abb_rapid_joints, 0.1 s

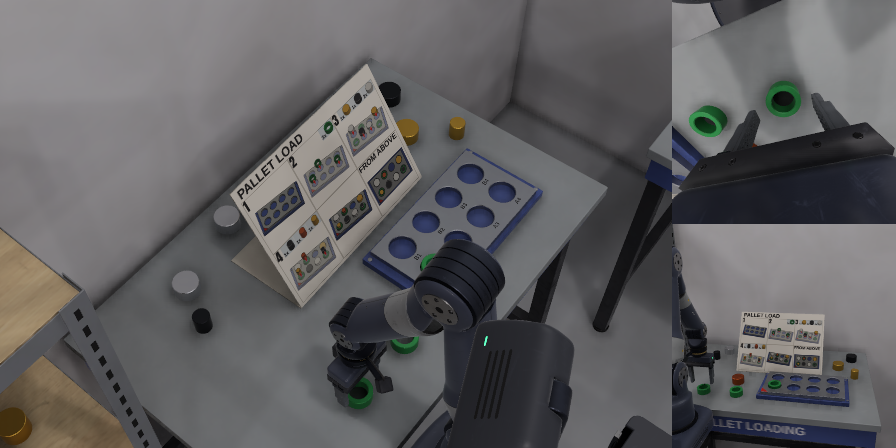R joints -3 18 125 0 37 4, 321 15 59, 0 0 -100, 0 100 0, 77. Torso joints 520. Base. Camera -172 582 1616, 40 -43 -81, -77 -64 -4
MoveAbsJ [-3.4,18.2,125.2,-0.4,36.7,3.7], vmax, fine, tool0;
g_MoveTo 77.0;
Set_torso [520.1];
Set_base [0.0,0.0,0.0];

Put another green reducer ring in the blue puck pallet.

MoveAbsJ [-3.3,19.4,125.5,-0.3,35.2,3.6], vmax, fine, tool0;
Set_base [0.1,0.2,0.0];
